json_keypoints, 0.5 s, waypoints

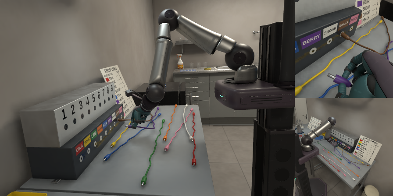R 549 -17 59, 40 9 -91, 24 -97 1, 3, tips 18 32 107, 19 56 109, 7 45 63, -11 43 56, -22 42 51. Base. Camera 397 965 416, 7 -97 -21, -100 -5 -7
{"arm": {"points": [500.9, -28.2, 168.6, 546.1, -6.2, 59.0, 551.7, -28.3, 59.2], "thumb": [18.4, 32.3, 107.2], "index": [18.9, 55.7, 109.3], "middle": [6.5, 44.7, 62.8], "ring": [-10.5, 43.0, 55.7], "little": [-22.0, 41.5, 51.2]}, "base": [0.0, 0.0, 0.000]}

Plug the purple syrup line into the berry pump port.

{"arm": {"points": [549.2, -33.4, 150.3, 602.3, -28.5, 42.4, 600.4, -48.4, 42.4], "thumb": [19.2, 48.6, 96.8], "index": [22.6, 36.0, 95.2], "middle": [6.5, 44.7, 62.7], "ring": [-10.3, 42.5, 55.8], "little": [-21.6, 41.5, 51.2]}, "base": [-0.1, -0.1, 0.000]}
